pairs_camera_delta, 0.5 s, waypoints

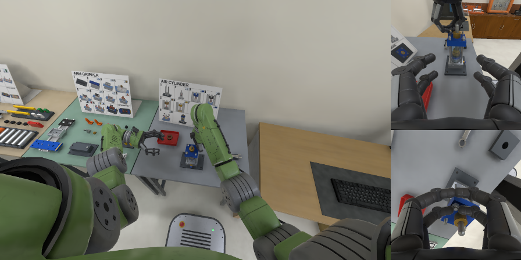R 26 82 772, -1 59 81, 37 75 -54, 0, tips 18 -7 130, 18 4 130, -18 11 131, -18 -12 131. L -193 77 767, 96 26 13, -14 80 -58, 72, tips 18 44 147, 18 -44 147, -18 -43 147, -18 44 146. Base. Camera 826, 0 -59 -81

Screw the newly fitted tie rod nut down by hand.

R: position x=+1 y=+4 z=-2 rotation rx=+0.0 ry=+9.1 rz=+11.9 thumb thumb_x=+0 thumb_y=+6 thumb_z=-5 index index_x=+0 index_y=-11 index_z=-8 middle middle_x=+0 middle_y=-14 middle_z=-9 ring ring_x=+0 ring_y=+14 ring_z=-9 | L: position x=+0 y=+0 z=+0 grip=-1 thumb thumb_x=+0 thumb_y=+0 thumb_z=+0 index index_x=+0 index_y=+0 index_z=+0 middle middle_x=+0 middle_y=+0 middle_z=+0 ring ring_x=+0 ring_y=+0 ring_z=+1 | base forward=+0 left=+0 turn_left=+0.0
